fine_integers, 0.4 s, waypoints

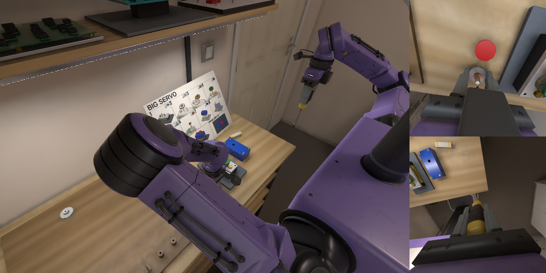R 319 -319 1140, 0 0 -100, 2 -100 0, 30. L 377 109 886, 0 0 -100, 10 -99 0, 38. Base. Camera 108 388 1523, 54 -49 -68, -67 -75 1
31934,-31924,113970,31411,312,5,2964,37682,10897,88593,31352,1650,-72,3839,0,0,0

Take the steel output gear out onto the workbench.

31911,-31926,113997,31414,312,7,2043,37598,10905,87326,31333,1637,-24,0,-6,6,-4
